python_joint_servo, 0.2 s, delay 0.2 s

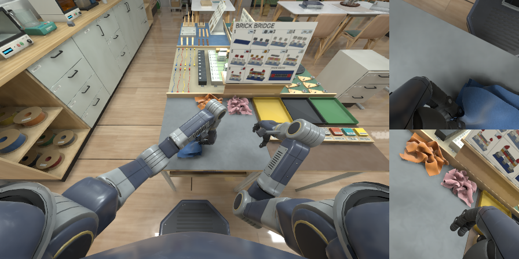R joints -7 16 36 119 9 -99 -26, 431 -303 124, 0 1 -100, 100 0 0, 70, tips 15 4 124, 24 89 125, 6 89 125, -10 40 66, -21 39 60. L joints -20 48 -35 60 23 -106 -64, 460 -23 46, 23 62 -75, 34 67 66, 0, tips 17 -41 125, 26 -51 126, 5 -48 125, -10 -43 56, -22 -42 51. Torso joints 534. Base. Head 0 54. Camera 106 -1 645, 58 0 -81, 0 -100 0
right.servo_j([-0.129, 0.271, 0.631, 2.074, 0.160, -1.722, -0.461])
right.gripper.move(0.070)
right.move_thumb(0.015, 0.004, 0.124)
right.move_index(0.024, 0.089, 0.125)
right.move_middle(0.006, 0.089, 0.125)
right.move_ring(-0.010, 0.040, 0.066)
right.move_little(-0.021, 0.039, 0.060)
left.servo_j([-0.347, 0.837, -0.613, 1.047, 0.400, -1.845, -1.121])
left.gripper.move(0.000)
left.move_thumb(0.017, -0.041, 0.125)
left.move_index(0.026, -0.051, 0.126)
left.move_middle(0.005, -0.048, 0.125)
left.move_ring(-0.010, -0.043, 0.056)
left.move_little(-0.022, -0.042, 0.051)
torso.move(0.534)
base.move(0.000, 0.000, 0.000)
head.move(0.001, 0.949)

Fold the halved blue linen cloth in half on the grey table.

right.move_index(0.024, 0.090, 0.125)
left.servo_j([-0.347, 0.815, -0.625, 1.042, 0.344, -1.771, -1.055])
left.move_thumb(0.019, -0.072, 0.110)
left.move_index(0.019, -0.034, 0.119)
left.move_middle(0.005, -0.036, 0.118)
left.move_ring(-0.011, -0.043, 0.056)
left.move_little(-0.021, -0.041, 0.051)
